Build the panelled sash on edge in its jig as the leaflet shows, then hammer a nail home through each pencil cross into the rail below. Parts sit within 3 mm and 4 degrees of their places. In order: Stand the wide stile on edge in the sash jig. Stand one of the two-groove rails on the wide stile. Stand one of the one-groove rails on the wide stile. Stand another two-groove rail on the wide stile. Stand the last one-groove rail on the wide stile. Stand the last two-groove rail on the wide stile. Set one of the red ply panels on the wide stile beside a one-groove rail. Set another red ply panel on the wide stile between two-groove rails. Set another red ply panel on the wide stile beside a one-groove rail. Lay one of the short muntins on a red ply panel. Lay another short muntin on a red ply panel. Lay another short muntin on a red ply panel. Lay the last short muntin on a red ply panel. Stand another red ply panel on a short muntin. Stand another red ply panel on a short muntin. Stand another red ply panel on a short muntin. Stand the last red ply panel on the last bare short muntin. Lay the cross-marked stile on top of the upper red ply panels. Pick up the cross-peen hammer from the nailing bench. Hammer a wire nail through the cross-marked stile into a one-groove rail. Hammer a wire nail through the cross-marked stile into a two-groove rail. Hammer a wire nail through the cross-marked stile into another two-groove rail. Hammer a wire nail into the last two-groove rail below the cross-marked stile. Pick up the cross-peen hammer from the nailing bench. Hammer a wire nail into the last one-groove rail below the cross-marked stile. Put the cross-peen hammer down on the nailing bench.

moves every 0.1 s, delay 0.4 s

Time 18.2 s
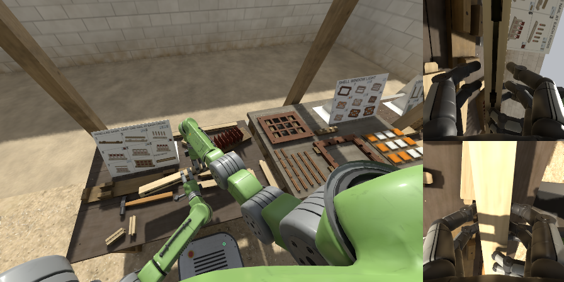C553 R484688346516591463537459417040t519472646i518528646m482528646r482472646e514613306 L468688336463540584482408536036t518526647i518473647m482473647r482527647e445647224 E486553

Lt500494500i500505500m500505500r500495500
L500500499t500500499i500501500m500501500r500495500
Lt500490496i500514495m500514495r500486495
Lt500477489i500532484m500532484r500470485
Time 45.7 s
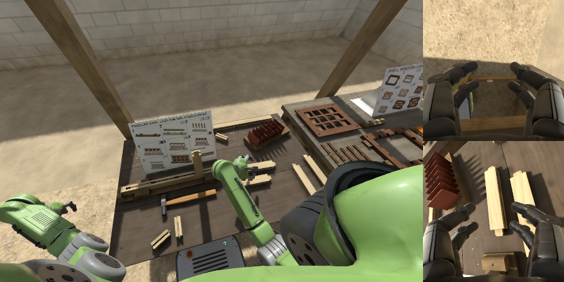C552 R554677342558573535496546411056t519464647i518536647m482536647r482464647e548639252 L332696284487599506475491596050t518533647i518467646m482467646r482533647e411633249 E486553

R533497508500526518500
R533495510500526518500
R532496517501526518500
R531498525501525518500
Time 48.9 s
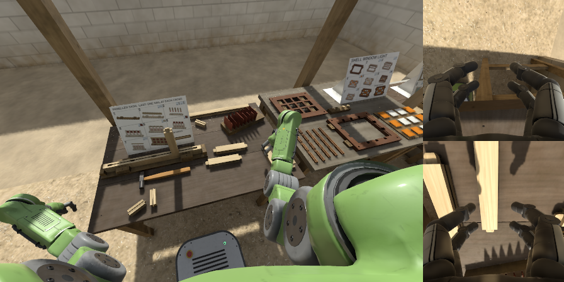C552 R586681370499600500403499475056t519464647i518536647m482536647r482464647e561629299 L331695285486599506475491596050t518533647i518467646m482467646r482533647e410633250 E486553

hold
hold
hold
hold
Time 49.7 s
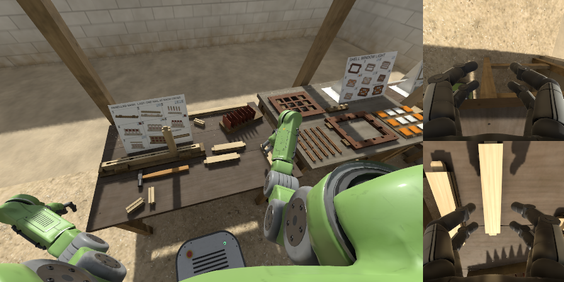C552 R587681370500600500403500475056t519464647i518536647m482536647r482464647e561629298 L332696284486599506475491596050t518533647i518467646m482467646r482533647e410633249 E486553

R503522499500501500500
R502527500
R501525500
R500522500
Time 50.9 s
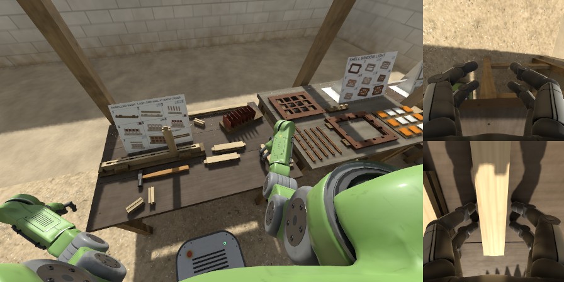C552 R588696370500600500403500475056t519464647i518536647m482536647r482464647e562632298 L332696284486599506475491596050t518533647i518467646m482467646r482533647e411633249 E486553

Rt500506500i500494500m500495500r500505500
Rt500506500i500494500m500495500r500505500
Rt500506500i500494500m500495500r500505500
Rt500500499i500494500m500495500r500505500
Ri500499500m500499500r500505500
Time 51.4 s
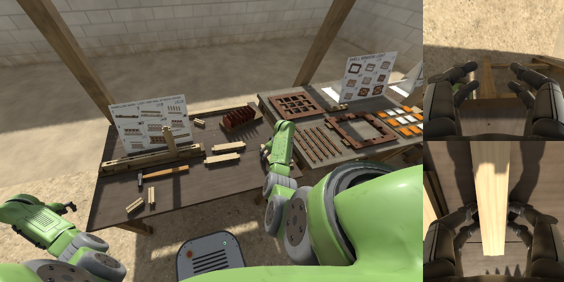C553 R588696370500600500403500475046t519470647i518531647m482531647r482469647e562632298 L332696284486599506475491596050t518533647i518467646m482467646r482533647e411633249 E486553

Rt500508498i500490497m500491498r500509498
Rt500522493i500472489m500472489r500528489
Rt500532486i500457477m500457477r500542477
Rt500534483i500453473m500454473r500546473
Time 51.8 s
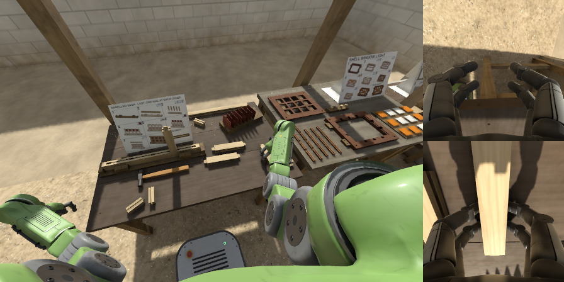C552 R588696370500600500403500475038t519473646i518527647m482527647r482473647e562632298 L332696284486599506475491596050t518533647i518467646m482467646r482533647e411633249 E486553

Rm500454474r500545474
R500492499i500454474m500455475r500544475
R500479499501499499500t500533484
R499473502501494495500
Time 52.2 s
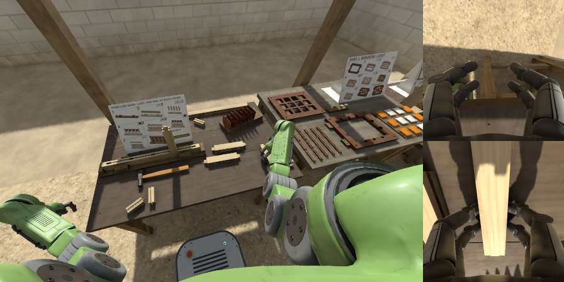C553 R588696370500600500403500475033t519476646i518525646m482525646r482476646e562632298 L332696284486599506475491596050t518533647i518467646m482467646r482533647e411633249 E486553

R497478506501488488500
R494485510501482483500
R492489512502478480500
R490488514502476479500
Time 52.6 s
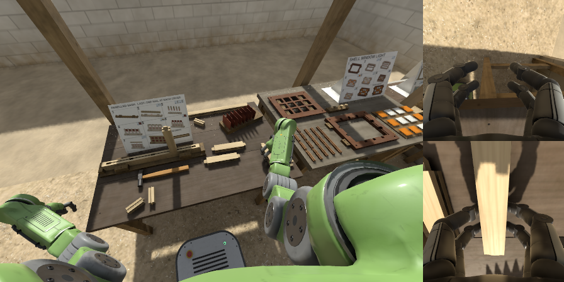C553 R587690370503600501404503472032t519477646i518525646m482525646r482477646e561632297 L332696284486599505475491596050t518533647i518467646m482467646r482533647e411633249 E486553

R488488515502476479500
R486486516503476479500
R484484517504476479500
R480483516504476479500
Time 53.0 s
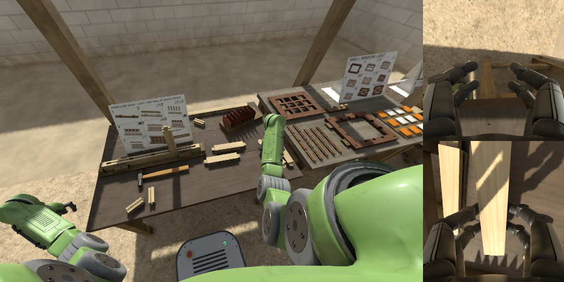C553 R585684375528596508420528447032t519477646i518525646m482525646r482477646e554633295 L332696284486599505475491596050t518533647i518467646m482467646r482533647e411633249 E486553

R477482517503476479500
R473481517504476479500
R471481517504475480500
R467480516504475480500
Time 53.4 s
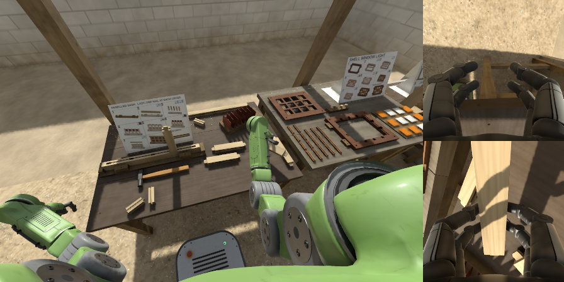C553 R579678383549583525454550426032t519477646i518525646m482525646r482477646e547636291 L332696284486599505475491596050t518533647i518467646m482467646r482533647e411633249 E486553

R464480514505475480500
R460481511505476480500
R457482510505476480500
R454483508505475480500
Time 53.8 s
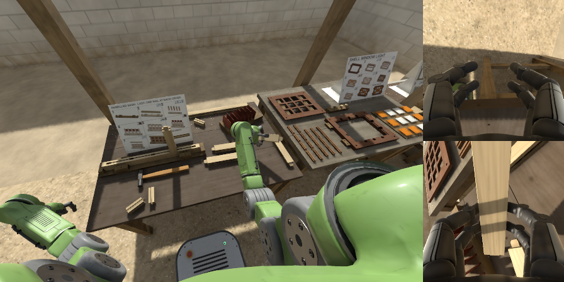C553 R567670391558565548498561420032t519477646i518525646m482525646r482477646e542638285 L332696284486599505475491596050t518533647i518467646m482467646r482533647e411633249 E486553

R451483506506475480500
R448484502506475480500
R445486499506475481500
R444488495507475481500
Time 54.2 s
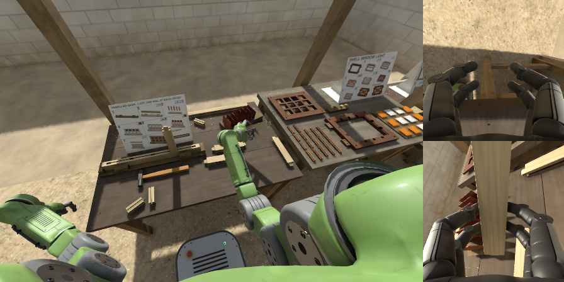C552 R549661396553545572542560432032t519477646i518525646m482525646r482477646e539640278 L332696284486599505475491596050t518533647i518467646m482467646r482533647e411633249 E486553

R442489492507476481500
R441491488508476481500
R441493485508476481500
R442495481508477482500
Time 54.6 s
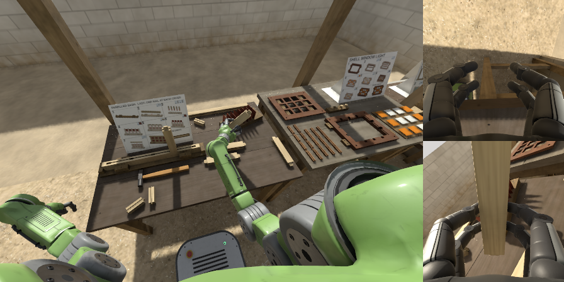C552 R526655397534525590577547458032t519477646i518525646m482525646r482477646e539642271 L332696284487599506475491596050t518533647i518467646m482467646r482533647e411633249 E486553

R442495478508477483500
R444499475507478483500
R448502474507479484500
R459508477506483488500r500543477
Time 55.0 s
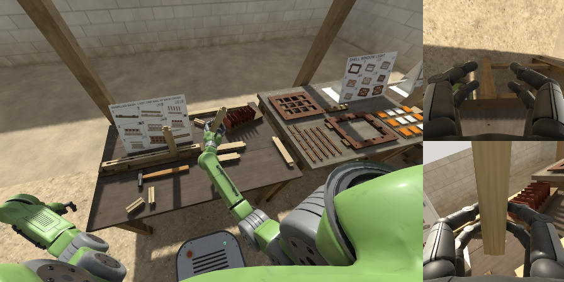C552 R500651392507509599596526491032t519477646i518525646m482525646r482477646e540644266 L332696284487599505475491596050t518533647i518467646m482467646r482533647e411633249 E486553

R475516485504489493500
R489516493502495497500
R498508499501498499500
hold
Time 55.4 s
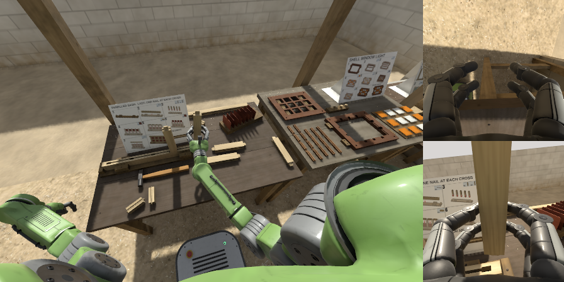C552 R477652381480501598598503520032t519477646i518525646m482525646r482477646e541645262 L332696284487599506475491596050t518533647i518467646m482467646r482533647e411633249 E486553

hold
R502499499
hold
hold
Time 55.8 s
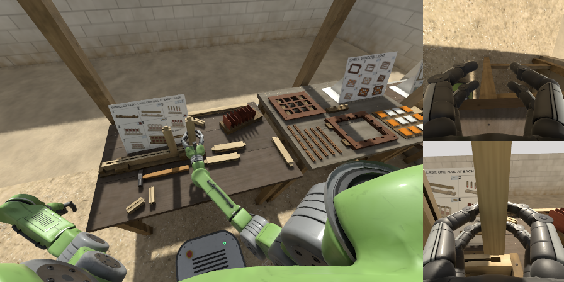C552 R474656380475500597597500525032t519477646i518525646m482525646r482477646e541645262 L332696284487599505475491596050t518533647i518467646m482467646r482533647e411633249 E486553

R502499500
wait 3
R503507499501498500500
R503514499501495500500
R503517499
R501514499500498501500
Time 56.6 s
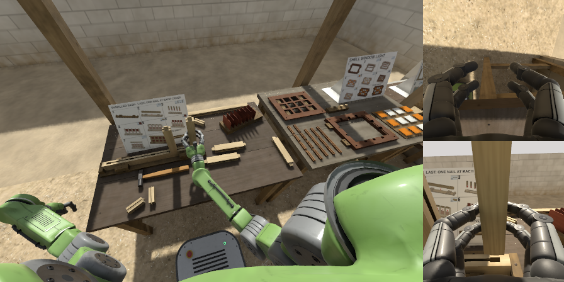C552 R474656380475500597597500525032t519477646i518525646m482525646r482477646e541645262 L332696284487599506475491596050t518533647i518467646m482467646r482533647e411633249 E486553

R501514499
R501513499
R501507500
hold
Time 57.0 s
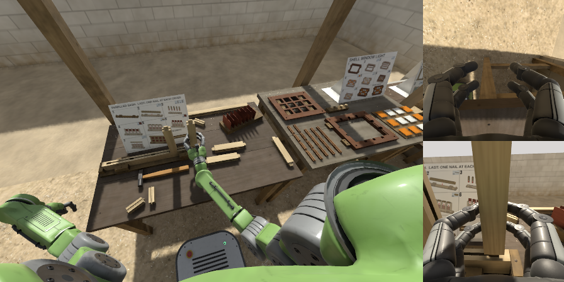C552 R475662380471499596596500529032t519477646i518525646m482525646r482477646e541646262 L332696284486599506475491596050t518533647i518467646m482467646r482533647e411633249 E486553

hold
R501499500
Rt499533483
hold
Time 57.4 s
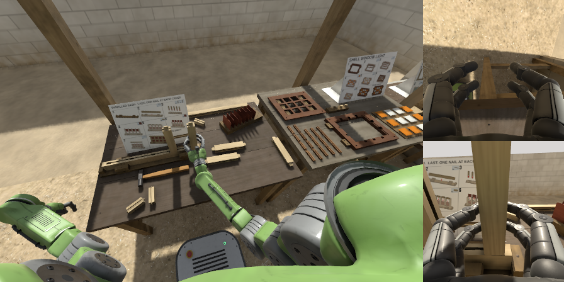C552 R475666380471499596596500529032t519477646i518525646m482525646r482477646e541647263 L332696284487599506475491596050t518533647i518467646m482467646r482533647e411633249 E486553

hold
hold
hold
hold
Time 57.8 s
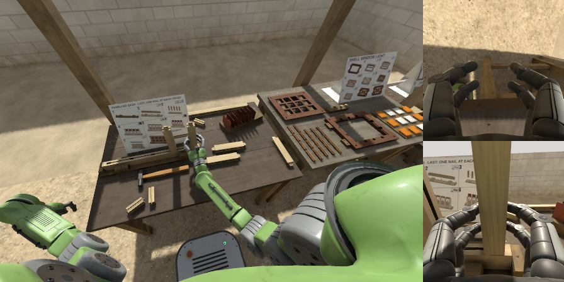C552 R475666380471499596596500529032t518477646i518525646m482525646r482477646e541647263 L332696284487599506475491596050t518533647i518467646m482467646r482533647e411633249 E486553

hold
Rt500532484i500456476m500456476r500541479
Rt500516494i500476492m500477492r500521493
Rt500499500i500499500m500499500r500501500
Ri500501500m500501500r500499500
Rt500499500i500501500m500501500r500499500
Rt500499500i500501500m500501500r500499500
Rt500498500i500502500m500502500r500498500
Rt500490500i500509500m500509500r500490500
Rt500487500i500512500m500512500r500487500
Rt500491500i500509500m500509500r500490500
hold
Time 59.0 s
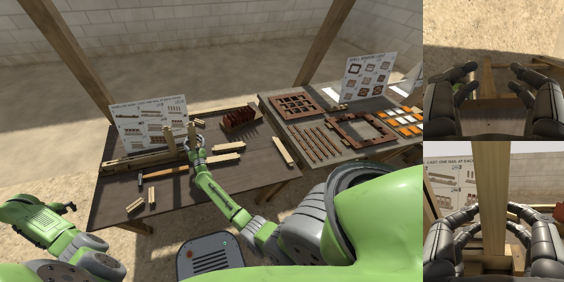C552 R475666380471499596596500529039t518473646i518528647m482528646r482473646e541647263 L332696284487599506475491596050t518533647i518467646m482467646r482533647e411633249 E486553

hold
hold
hold
R506501485t500503500i500497500m500497500r500503500
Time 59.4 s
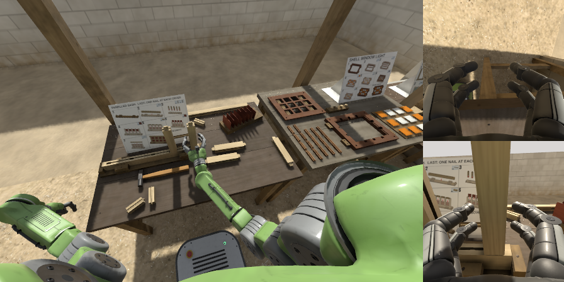C552 R475666380471499596596500529061t518462646i518539647m482539646r482461646e541647263 L332696284487599506475491596050t518533647i518467646m482467646r482533647e411633249 E486553

R513503473499501500500t500505500i500495500m500495500r500505500
R528503474494505503500i500495500
R541499486490509506500t500504500i500495500m500495500r500505500
R553498499485513509500t500507499i500489498m500489498r500511498
R556498507482516511500t500501500i500498500m500498500r500501500
R553497510480518513500t500506500i500491499m500491499r500509499
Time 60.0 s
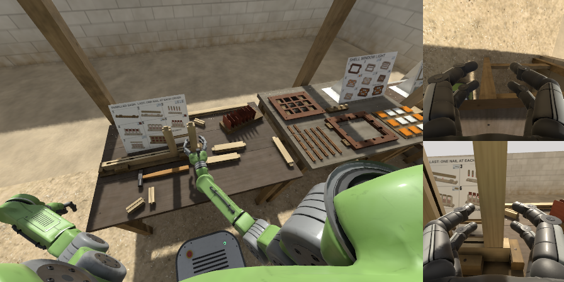C552 R478667373472501596596501528055t518465646i518536647m482536646r482464646e547647256 L332696284487599506475491596050t518533647i518467646m482467646r482533647e411633249 E486553

R546498509479519513500t500498501i500504501m500504501r500496501
R540497508478519513500r500497501
R536497507478519513500m500505501
R533498506478519513500
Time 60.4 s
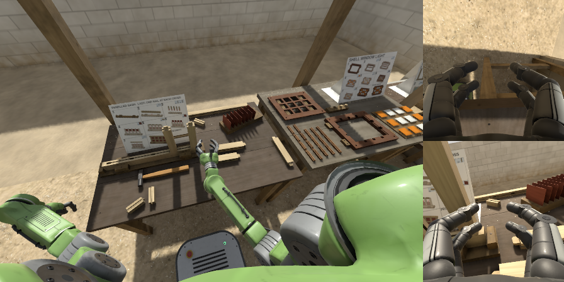C552 R499666374489520597598518507043t518470646i518529646m482529646r482471646e550643250 L332696284487599506475491596050t518533647i518467646m482467646r482533647e411633250 E486553

R531498507478520513500
R529497507477520513500
R529497507477520513500
R529497507477519513500
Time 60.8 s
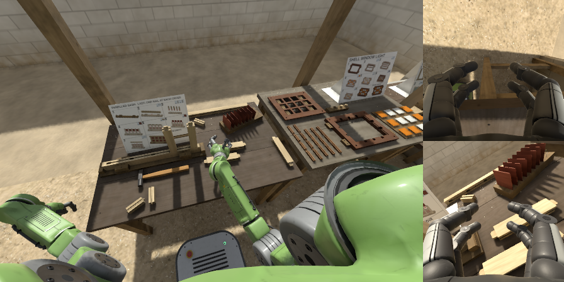C552 R516666377507548588591533475047t518469647i518532647m482531647r482469647e547640255 L332696284487599506475491596050t518533647i518467646m482467646r482533647e411633249 E486553

R529497507478519513500
R530498507478519512500
R530499507478519512500
R530502507478519513500
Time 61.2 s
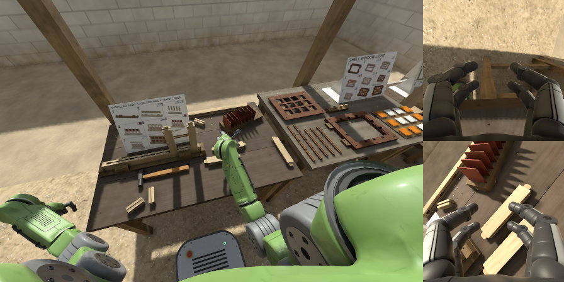C552 R527667379516574565573535442048t518468647i518532647m482532647r482468647e542635269 L332696284487599506475491596050t518533647i518467646m482467646r482533647e411633249 E486553

R529505507478519513500
R528515506479518512500
R525523505481516511500
R518527503486512508500
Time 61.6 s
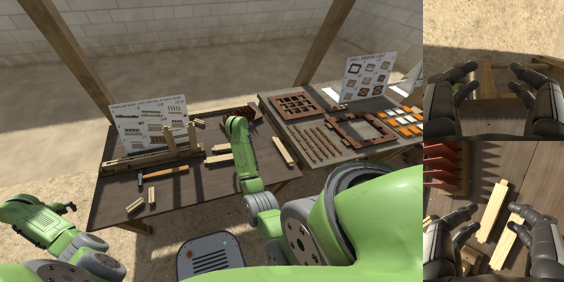C552 R539667381514593535549524416048t518468647i518532647m482532647r482468647e542627288 L332696284487599506475491596050t518533647i518467646m482467646r482533647e411633249 E486553

R511525502492507505500
R505516499
hold
R500500498501500500500
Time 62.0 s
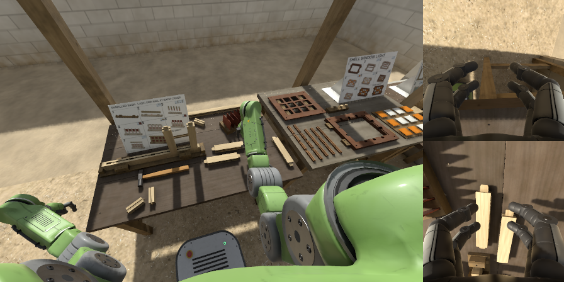C553 R549675383503600504524504403048t518468647i518532647m482532647r482468647e547620304 L332696284486599506475491596050t518533647i518467646m482467646r482533647e411633249 E486553

hold
B500501500
B498507500
B496520501
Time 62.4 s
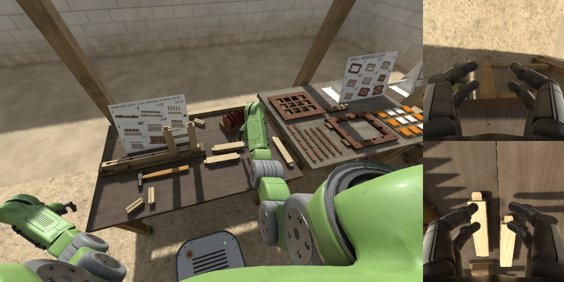C553 R551680383500600500520500402048t518468647i518532647m482532647r482468647e548620305 L332696284486599506475491596050t518533647i518467646m482467646r482533647e411633249 E486553

R499498499 B493534501
B490546502
B488553502
B488555502
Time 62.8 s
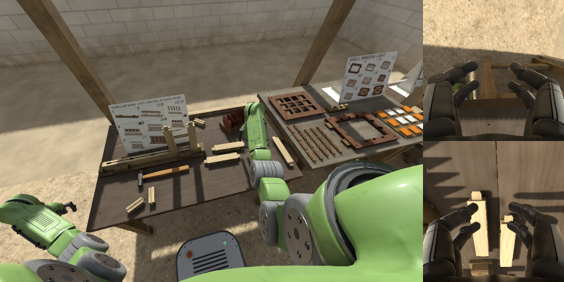C553 R550681382500600500520500402048t518468647i518532647m482532647r482468647e545620304 L331695283486599505475491596050t518533647i518467646m482467646r482533647e408633247 E486553

B489553502
B490546502
B492535502
B495521501
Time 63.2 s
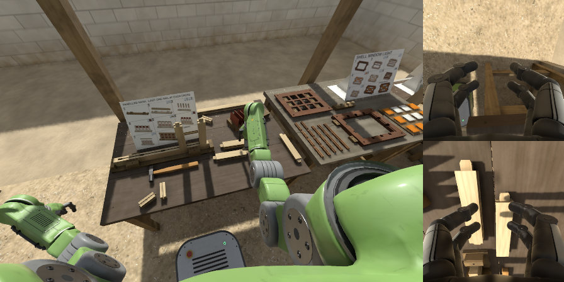C553 R550680383500600500520500402048t518468647i518532647m482532647r482468647e545621304 L332696284487599506475491596050t518533647i518467646m482467646r482533647e408633247 E486553

hold
hold
R503501500
hold
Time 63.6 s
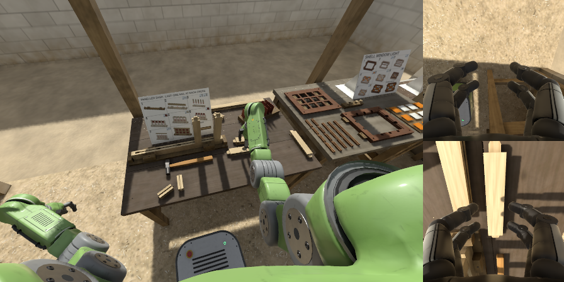C552 R552680383501600500520500402048t518468647i518532647m482532647r482468647e550620306 L333697285487599506475491596050t518533647i518467646m482467646r482533647e413633249 E486553

hold
hold
hold
hold
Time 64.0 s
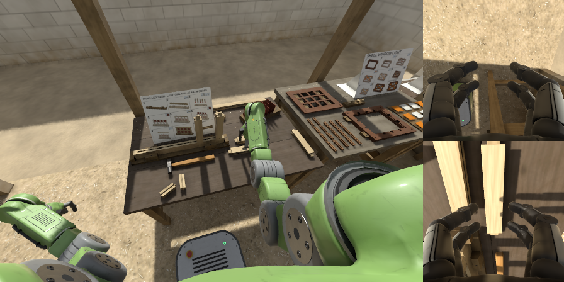C553 R550681383500600500520500402048t518468647i518532647m482532647r482468647e547620305 L332695284486599505475491596050t518533647i518467646m482467646r482533647e410633249 E486553

hold
R503512500
R503524500500501500500
R502529499
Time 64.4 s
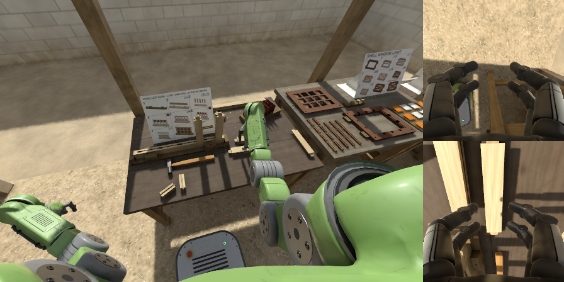C552 R551680383500600500520500402048t518468647i518532647m482532647r482468647e549621306 L332696284487599506475491596050t518533647i518467646m482467646r482533647e411633249 E486553

R502526499
R501523499
R501520499
R501512499
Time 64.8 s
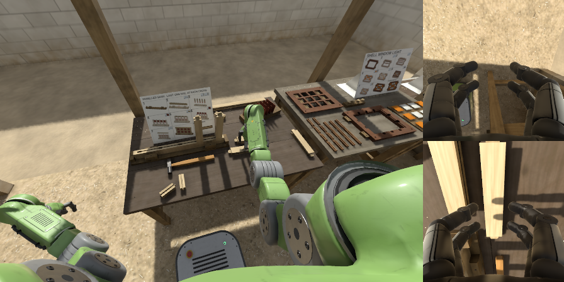C553 R551687383500600500519500402048t518468647i518532647m482532647r482468647e548622306 L332696284486599506475491596050t518533647i518467646m482467646r482533647e411633249 E486553

hold
hold
hold
R500499499
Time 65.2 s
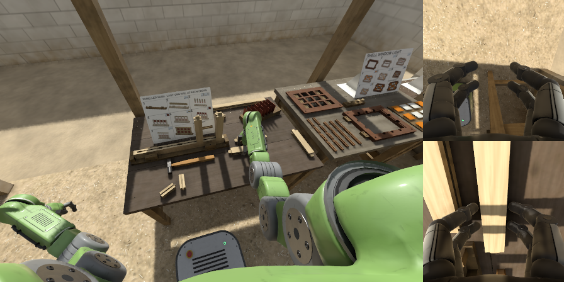C553 R551696383500600500519500402048t518468647i518532647m482532647r482468647e548624306 L332696284486599506475491596050t518533647i518467646m482467646r482533647e411633249 E486553

hold
R499499499
R499499499
hold
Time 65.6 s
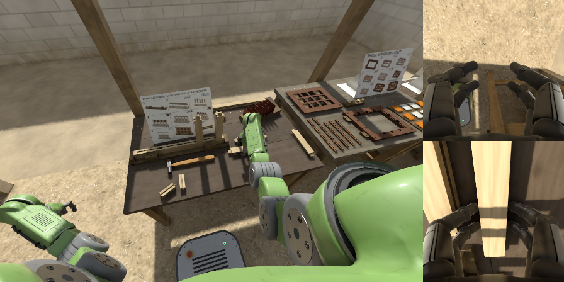C553 R551696383500600500519500402048t518468647i518532647m482532647r482468647e548624306 L332696284486599506475491596050t518533647i518467646m482467646r482533647e411633249 E486553

hold
Rt500502500i500497500m500498500r500502500
Rt500505500i500495500m500495500r500505500
Ri500495500m500495500
Rt500505500i500495500m500495500r500505500
Rt500505500i500495500m500495500r500505500
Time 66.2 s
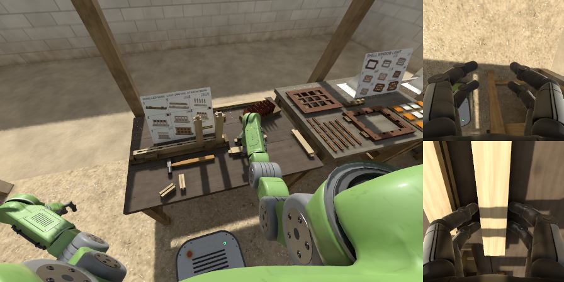C553 R551696383500600500519500402048t518468647i518532647m482532647r482468647e548625306 L332696284486599506475491596050t518533647i518467646m482467646r482533647e411633249 E486553

Rt501500500i500499500m500499500r500505500
Rt500511497i500483495m500483495r500516495
Rt500524490i500466485m500466485r500533485
Rt500534483i500453473m500453473r500546473
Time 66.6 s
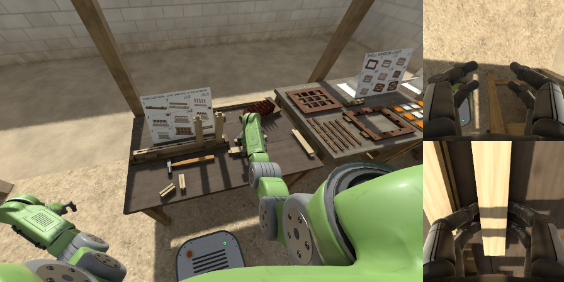C553 R551696383500600500519500402037t518474647i518527647m482527647r482474647e548625306 L332696284486599506475491596050t518533647i518467646m482467646r482533647e411633249 E486553

Ri500454474m500454474r500544475
Rt500531485
Ri500456476m500456476
hold
R500499499
R500488499
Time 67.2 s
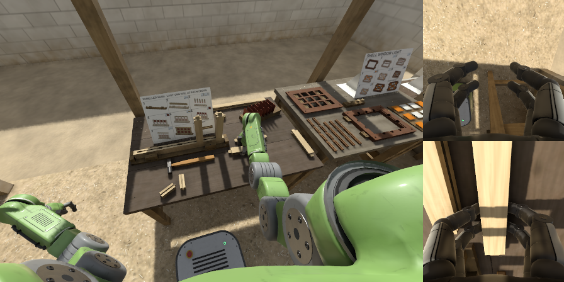C552 R551696383500600500519500402031t519477646i518524646m482524646r482477645e548624306 L332696284486599506475491596050t518533647i518467646m482467646r482533647e411633249 E486553

R498476497502499500500
R489470486507495496500
R478474471512490492500
R468478460516485489500
R462480455519483487500
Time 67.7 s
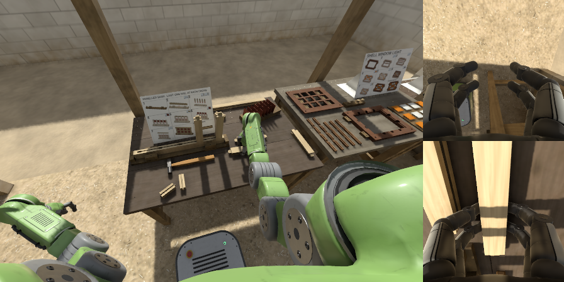C553 R550693383500600500519500402032t519477646i518524646m482524646r482477645e548624305 L332696284486599505475491596050t518533647i518467646m482467646r482533647e411633249 E486553

R460482458520482486500
R459482464521481486500
R457482473521481486500
R455483479521481487500
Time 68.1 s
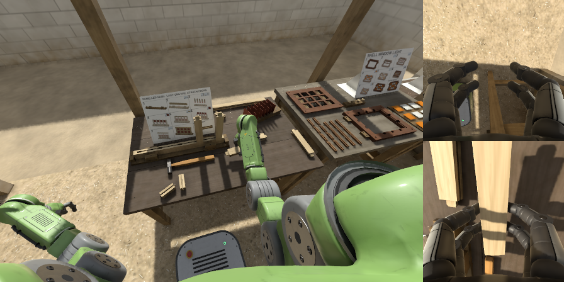C553 R543684374508598516532513406032t519477646i518524646m482524646r482477645e544630287 L332696284486599505475491596050t518533647i518467646m482467646r482533647e411633249 E486553

R453483486522482487500
R452484491522482487500
R451483497522481486500
R451483502521481486500
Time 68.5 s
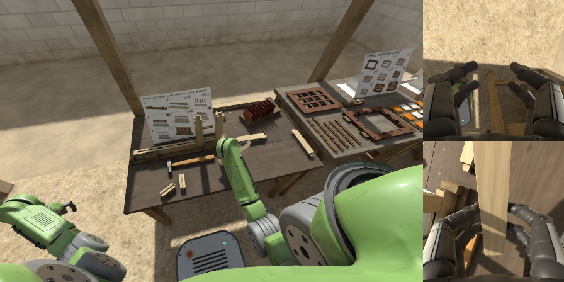C552 R524675359520584551562530427032t519477646i518524646m482524646r482477645e546637258 L332696284487599506475491596050t518533647i518467646m482467646r482533647e411633250 E486553

R450483508521481487500
R448484513522481487500
R448484519521481487500
R448484524520482487500
